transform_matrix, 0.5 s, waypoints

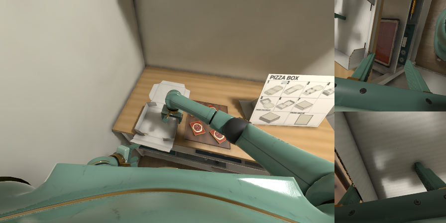R 442 -4 893, 1 2 -100, 20 98 3, 95. L 230 169 920, 52 -32 -80, -80 16 -58, 60. Base. Camera 94 4 1513, 55 3 -83, 5 -100 0
right matrix: -0.981 0.195 0.012 0.442 0.195 0.980 0.023 -0.004 -0.007 0.025 -1.000 0.893; gripper: 0.095
left matrix: -0.310 -0.799 0.515 0.230 -0.934 0.157 -0.320 0.169 0.175 -0.581 -0.795 0.920; gripper: 0.060
base: 0.000 0.000 0.000

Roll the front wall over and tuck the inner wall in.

right matrix: -0.981 0.194 -0.002 0.440 0.194 0.981 0.000 -0.005 0.002 0.000 -1.000 0.887
left matrix: -0.312 -0.791 0.526 0.241 -0.935 0.156 -0.319 0.166 0.170 -0.591 -0.788 0.929
